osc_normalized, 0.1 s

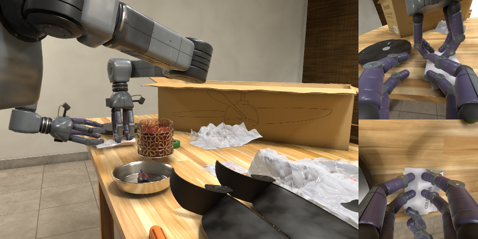R 553 -41 21, -11 -12 -99, -69 -71 16, 12, tips 22 -15 176, 22 16 176, -22 15 176, -22 -15 175. L 530 56 36, 77 -59 -26, -63 -77 -10, 40, tips 22 30 176, 22 -29 176, -22 -30 176, -22 29 176. Camera -379 -660 296, 91 38 -18, 39 -92 0

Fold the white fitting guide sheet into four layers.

[0.000, 0.000, 0.000, 0.000, 0.000, 0.000, 0.79, 0.000, 0.000, 0.000, 0.000, 0.000, 0.000, 0.000, 0.000, 0.000, 0.000, 0.000, 0.000, 0.000, 0.000, 0.000, 0.000, 0.000, 0.000, 0.47, 0.000, 0.000, 0.000, 0.000, 0.000, 0.000, 0.000, 0.000, 0.000, 0.000, 0.000, 0.000]
